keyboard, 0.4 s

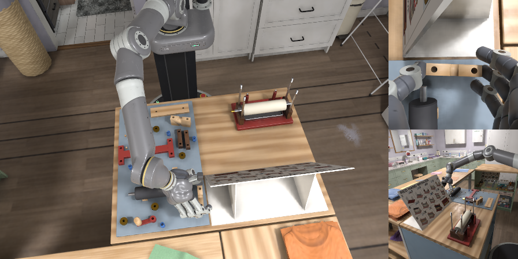R -24 996 362, 50 86 3, 6 0 -100, 80, tips 0 -52 176, 30 42 178, 0 52 179, -30 42 178. Base. Camera 1055, -3 84 54, 100 4 0

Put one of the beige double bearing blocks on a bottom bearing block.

> a27 r52 w22 x15 thumb 0 -1 0 index 0 1 0 ring 0 1 0
